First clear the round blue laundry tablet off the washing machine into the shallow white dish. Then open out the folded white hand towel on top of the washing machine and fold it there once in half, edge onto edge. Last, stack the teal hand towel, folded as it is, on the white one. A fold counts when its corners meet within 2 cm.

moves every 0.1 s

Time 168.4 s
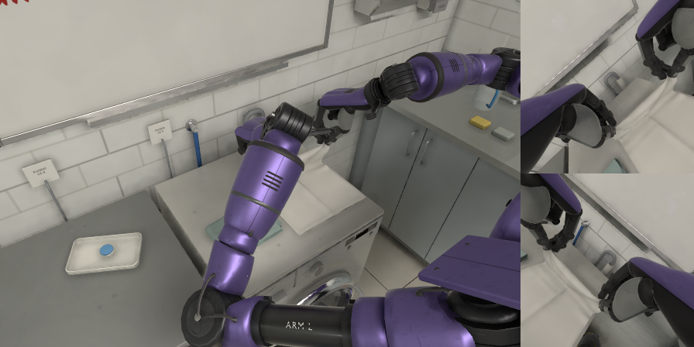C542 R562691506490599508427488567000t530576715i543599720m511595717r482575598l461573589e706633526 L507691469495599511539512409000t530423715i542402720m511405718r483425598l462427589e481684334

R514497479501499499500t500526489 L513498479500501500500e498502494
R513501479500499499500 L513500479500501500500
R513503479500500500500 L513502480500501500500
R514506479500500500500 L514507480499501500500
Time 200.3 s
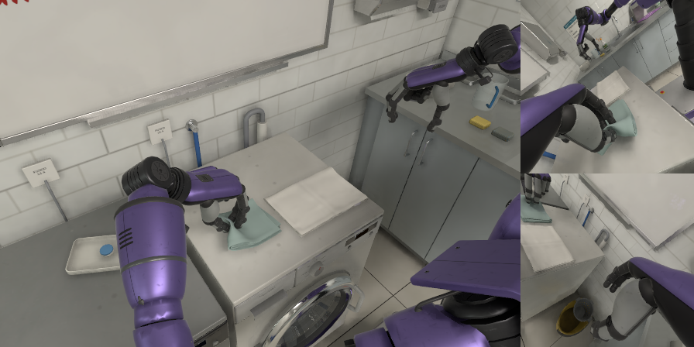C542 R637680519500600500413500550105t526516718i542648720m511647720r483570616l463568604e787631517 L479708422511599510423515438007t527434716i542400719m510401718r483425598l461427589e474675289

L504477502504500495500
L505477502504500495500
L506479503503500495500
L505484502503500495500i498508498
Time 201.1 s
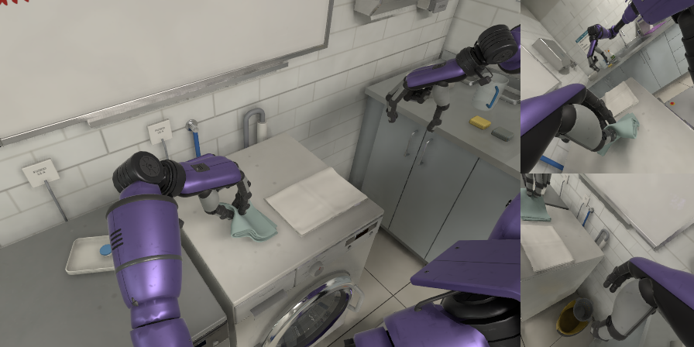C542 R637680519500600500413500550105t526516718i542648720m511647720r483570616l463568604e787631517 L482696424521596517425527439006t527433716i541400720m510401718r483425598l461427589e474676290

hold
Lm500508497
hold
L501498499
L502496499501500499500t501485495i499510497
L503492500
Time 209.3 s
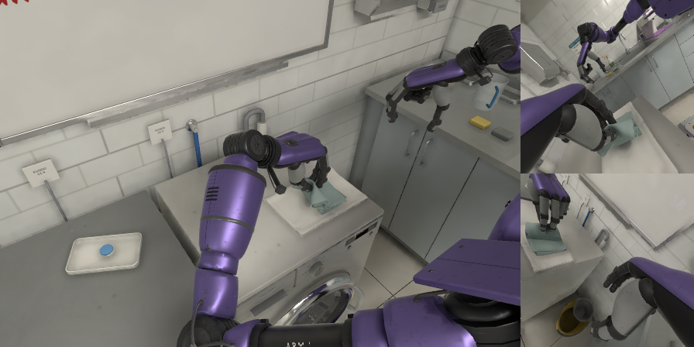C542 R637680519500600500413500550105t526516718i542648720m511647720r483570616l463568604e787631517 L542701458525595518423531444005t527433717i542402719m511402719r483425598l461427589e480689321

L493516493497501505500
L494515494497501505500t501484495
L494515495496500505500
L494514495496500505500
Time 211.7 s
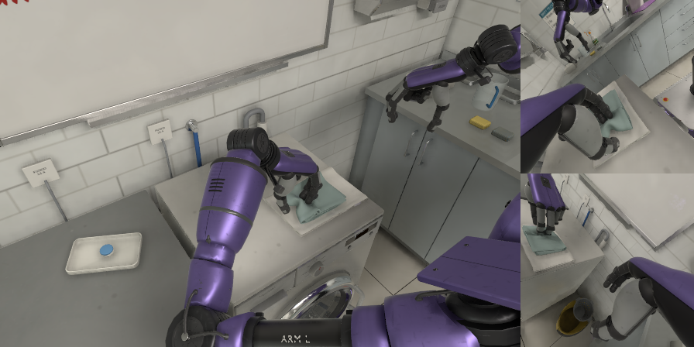C542 R637680519500600500413500550105t526516718i542648720m511647720r483570616l463568604e787630517 L530714449503600502419504441057t526456717i541373719m511373719r483430615l463432604e477681321

L499487498t500512500i499485499m499485500
L500485499500499501500t500507500i500497500m499491500
L499479499500497501500t500511500i500497500m500496500
L497473498500496500500t501508500i501501501m501502500
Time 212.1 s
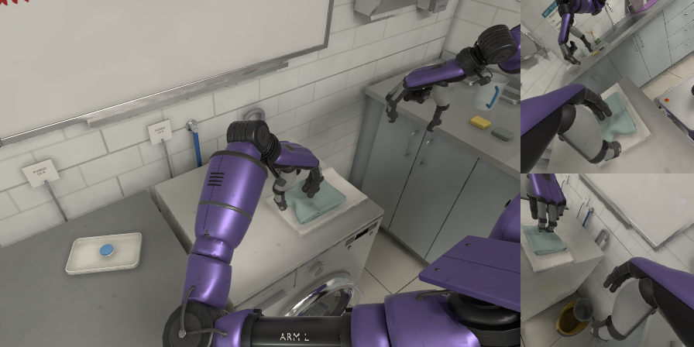C542 R637680520500600500413500550105t526516718i542648720m511647720r483570616l463568604e787631517 L529706449502600502421503439081t526469718i541363719m511360719r483430615l463432604e475678322

L494469497500495500500t501508500i501498500m501501500
L491469496500494500500t500506500i500497500
L487473494500492500500t500507500i500495500m500495500
L485479492500492500500
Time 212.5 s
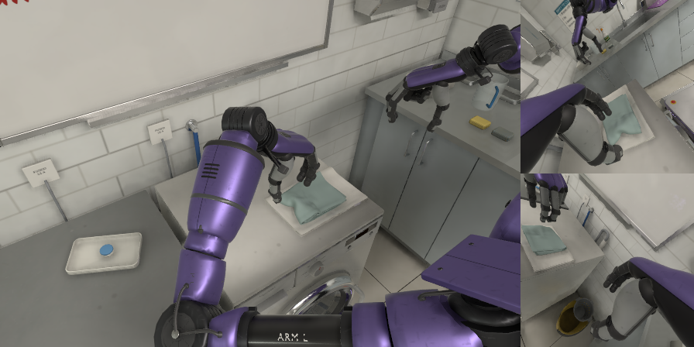C542 R637680519500600500413500550105t526516718i542648720m511647720r483570616l463568604e787630518 L524693447502600503428503431093t526478718i541359719m511358719r483430615l463432604e473672320

L490489494500495500500
L497497497i500499500
hold
hold
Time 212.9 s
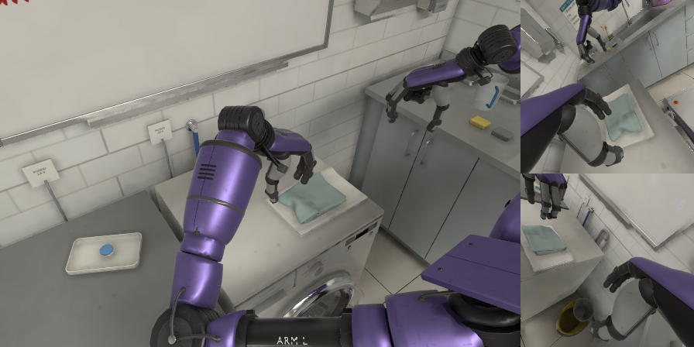C542 R637680520500600500413500550105t526516718i542648720m511647720r483570616l463568604e787631517 L522692446502600503430504429097t526480718i541357719m511356719r483430615l463432604e472671318

R495501497503499501500
R488505496507499502500
R479513494511498503500
R471517492515497505500
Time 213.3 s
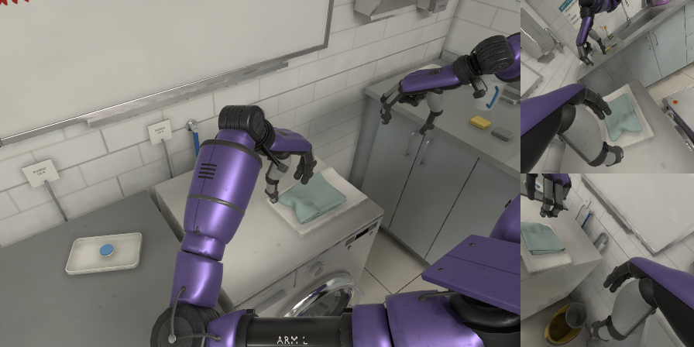C542 R631682519497600509413493549105t526516718i542648720m511647720r483570616l463568604e783632519 L522692446502600503430503429097t526480718i541357719m511356719r483430615l463432604e472671318

R468519490517497506500e469518511
R467518489517496506500
R466518489517496506500
R466520489517496506500
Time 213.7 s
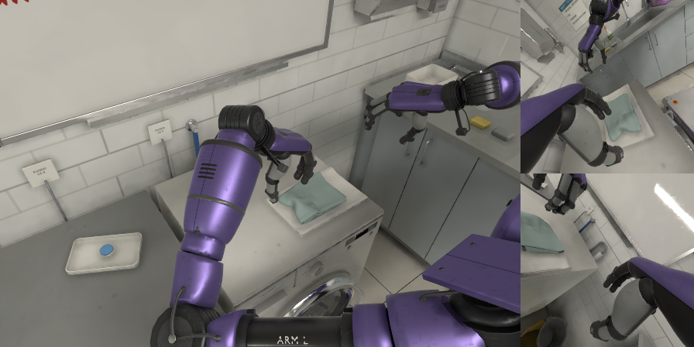C542 R615691517487592536413472540105t526516718i542648720m511647720r483570616l463568604e770640523 L523692446502600503430503429097t526480718i541357719m511356719r483430615l463432604e472670318

R466520490518496506500
R467520489518495505500e463533504
R466521489517495505500
R465522491517496506500
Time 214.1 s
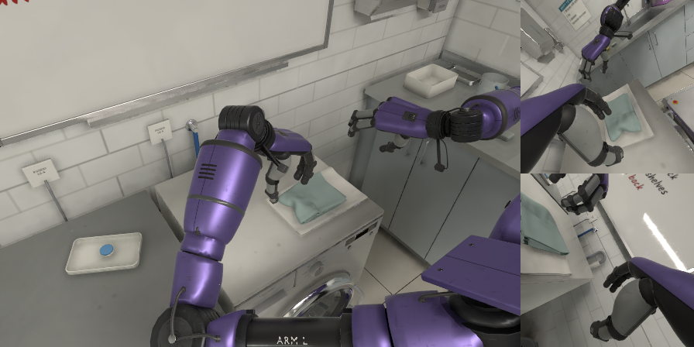C542 R599699515478578558414456526105t526516718i542648720m511647720r483570616l463568604e754655525 L522692446502600503430503429097t526480718i541357719m511356719r483430615l463432604e472671318

R466521491517496506500e468535495
R469520491516496505500
R475516492512496504500
R484513495508497503500
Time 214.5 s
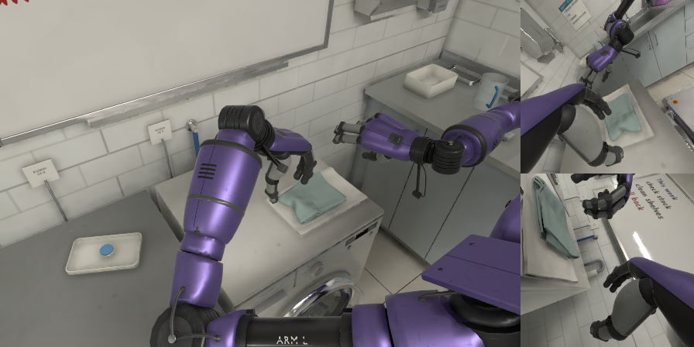C542 R586705514471563572417446513105t526516718i542648720m511647720r483570616l463568604e741668522 L522692446502600503430503429097t526480718i541357719m511356719r483430615l463432604e472671318

R493505498
R499501497501498501500
R500498498
R500500499
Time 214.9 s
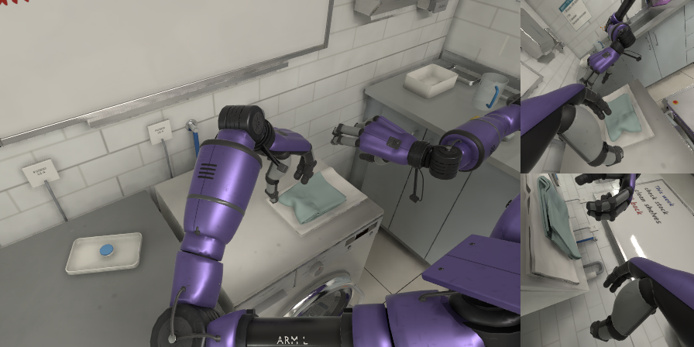C542 R585706513469561573417445510105t526516718i542648720m511647720r483570616l463568604e740671521 L522692446502600503430503429097t526480718i541357719m511356719r483430615l463432604e472671318

hold
hold
R500499499
hold
R500500500
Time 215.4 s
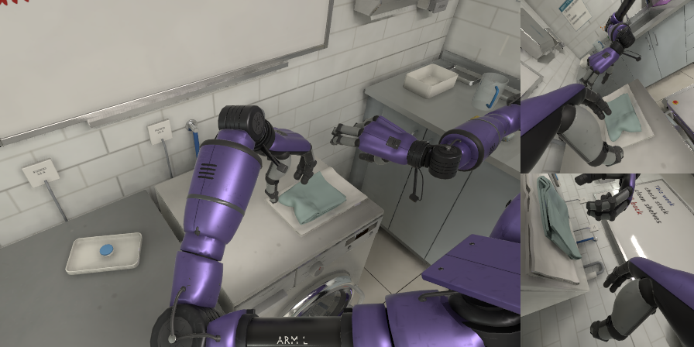C542 R585706513468561573417445510105t526516718i542648720m511647720r483570616l463568604e740671522 L522692446502600503430503429097t526480718i541357719m511356719r483430615l463432604e472671318

hold
hold
hold
L500507496
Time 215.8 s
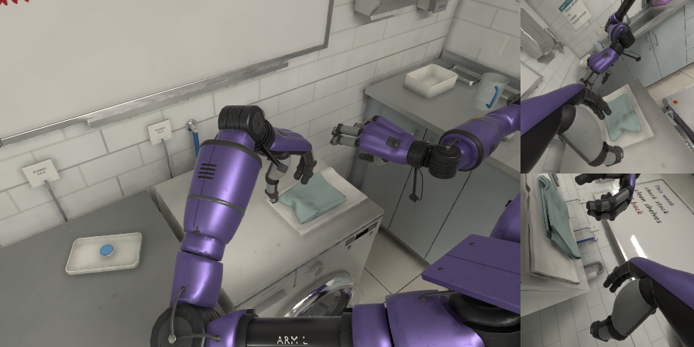C542 R585706514468561573417445510105t526516718i542648720m511647720r483570616l463568604e740671522 L522692446502600503430503429097t526480718i541357719m511356719r483430615l463432604e472671318

L499516494
L498522493
L498523493500500499500
L499522493
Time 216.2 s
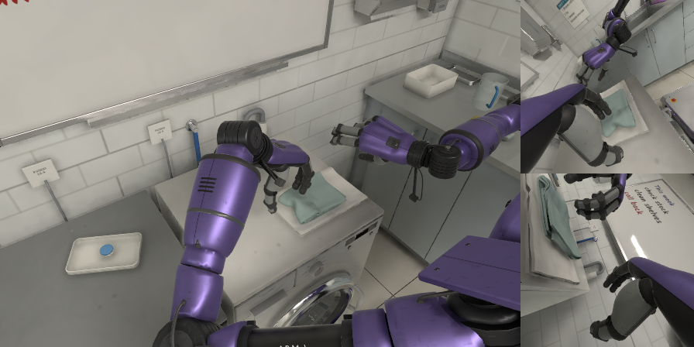C542 R585707514468561573417445510105t526516718i542648720m511647720r483570616l463568604e741671522 L522701443502600503430503429097t526480718i541357719m511356719r483430615l463432604e473674313

L499520494
L499516496
L499514497
L499511497
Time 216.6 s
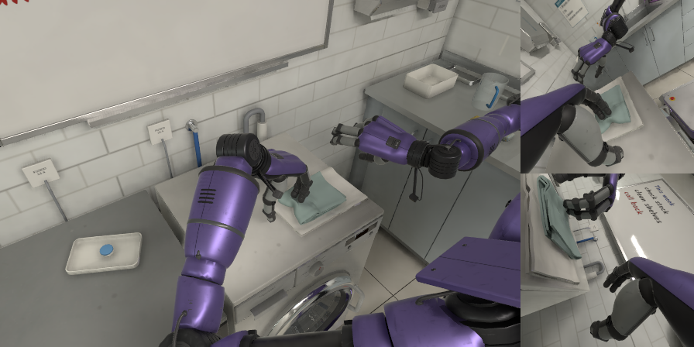C542 R585706514468561573417445510105t526516718i542648720m511647720r483570616l463568604e741671522 L521709442503600502430504429097t526480718i541357719m511356719r483430615l463432604e474677309

L499510497
L498509497
L498507498
L499505498
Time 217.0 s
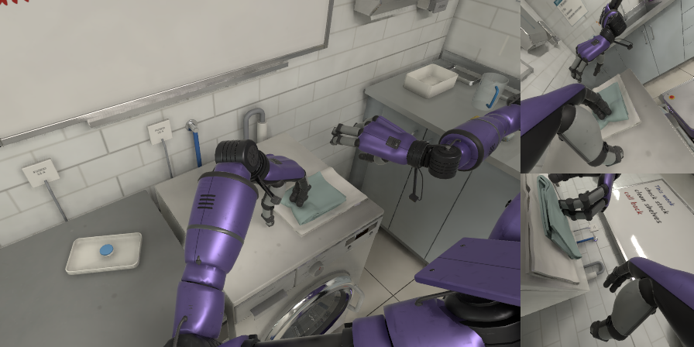C542 R585707514468561573417445510105t526516718i542648720m511647720r483570616l463568604e741671522 L520713441503600503430504429097t526480718i541357719m511356719r483430615l463432604e474679307

L500504498
hold
Lm499501501
hold
hold
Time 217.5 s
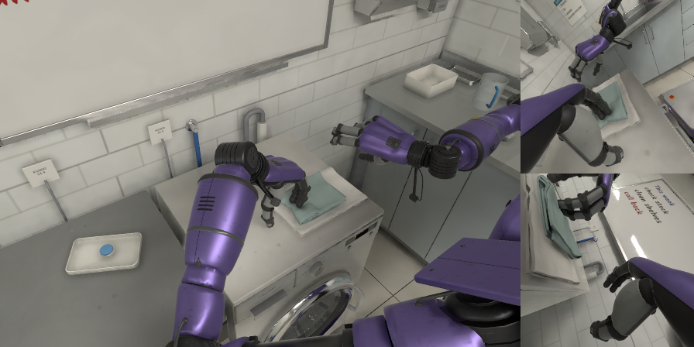C542 R585707514468561573417445510105t526516718i542648720m511647720r483570616l463568604e740671521 L520714441503600503430504429097t526480718i541357719m511356720r483430615l463432604e474679306

L500496499
L500491499i500500501
L500485499
L500480499t500501500i500499500m500499500
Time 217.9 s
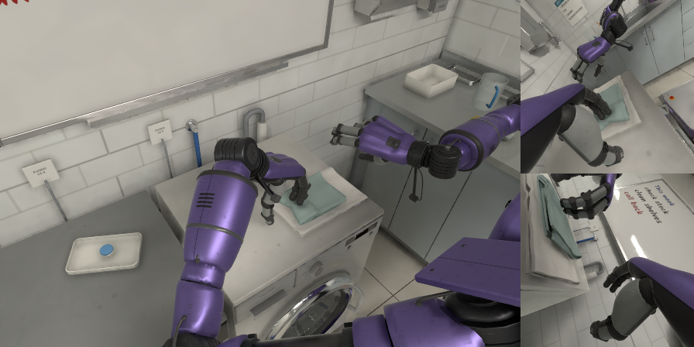C542 R585707514468561573417445510105t526516718i542648720m511647720r483570616l463568604e740671522 L520710441503600503430504429097t526480718i541356720m510357720r483430615l463432604e474678307

L499474499
L497469498t500503500i500497499m501496499
L493467495t500503500i500497500e495486513
L488468492t500504500i500497500m500497500
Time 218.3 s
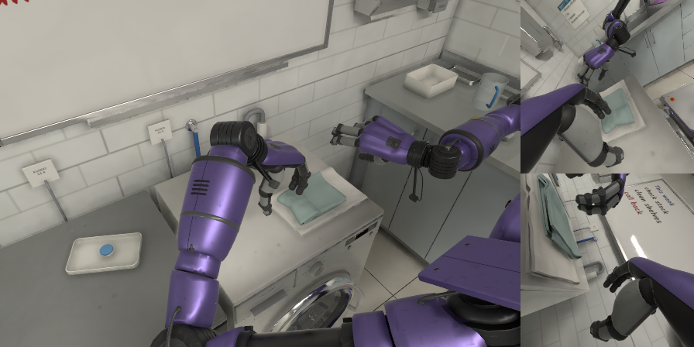C542 R585707514468561573417445510105t526516718i542648720m511647720r483570616l463568604e740671522 L518699440502600503430504429102t526482718i541354719m511353719r483430615l463432604e472672309

L486474491t500504500i500496500m500496500
L485480491500499500500t500504500
L483484491499498500500t500505500i500495500m500495500
L481485490499496500500i500497500m500497500
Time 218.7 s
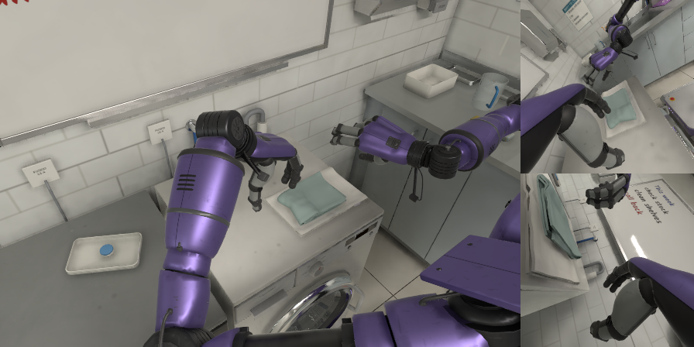C542 R585706514468561573417445510105t526516718i542648720m511647720r483570616l463568604e740671522 L510688436502600503431504427113t526487718i542349719m511348719r483430615l463432604e470667306

L480486490499495500500t500506500i500494500m500494500
L478486489499493500500t500503500i500497500m500497500
L477486489499492500500t500507500i500493500m500493500
L475487488499491501500t500503500i500497500m500497500
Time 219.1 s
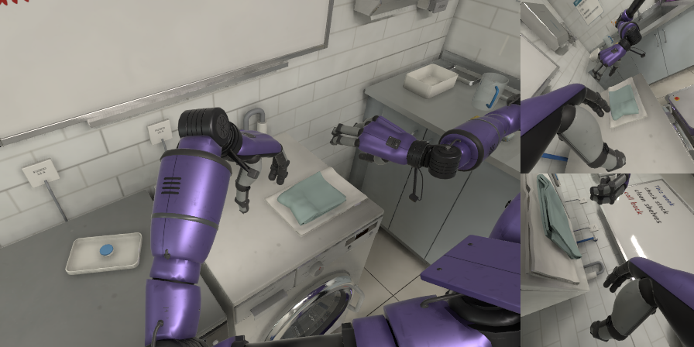C542 R585706514468561573417445510105t526516718i542648720m511647720r483570616l463568604e741671522 L500683431502600503440504420125t526493718i542342719m511342719r483430615l463432604e469663299

L474488488499489501500t500509500i500492500m500492500
L472489487499488501500t500503500i500497500m500497500
L471491486499487501500t500510500i500491500m500491500
L469491486499486501500t500503500i500497500m500497500
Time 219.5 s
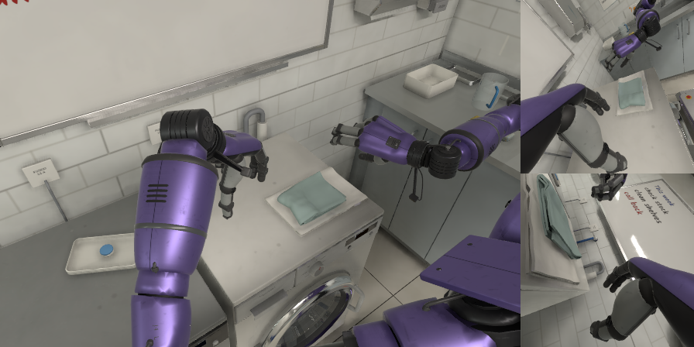C542 R585707514468561573417445510105t526516718i542648720m511647720r483570616l463568604e741671522 L487678426502600501457502410141t526502718i542335719m511335719r483430615l463432604e468659290

L467492486500485501500t500510500i500490500m500490500
L466492485500484501500t500503500i500496500m500496500
L465494484499483501500t500510500i499495501m500489500
L465495485499483501500t500504500i500497500m500496500
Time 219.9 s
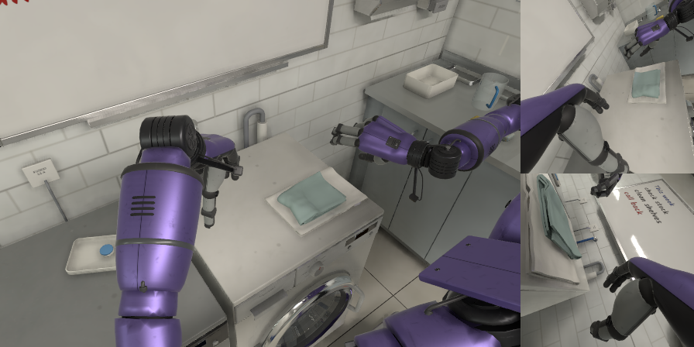C542 R585706514468561573417445510105t526516718i542648720m511647720r483570616l463568604e741671522 L472676419501600501481501402159t526511718i541327720m511325719r483430615l463432604e468653278

L469497487499485501500t501509499i499496501m500491500e500493494
L475498488499488502500t501503499i500494499m500496500
L481498491500491502500t500506499i500494499m500494500
L487499493500494502500t500503499i500495498
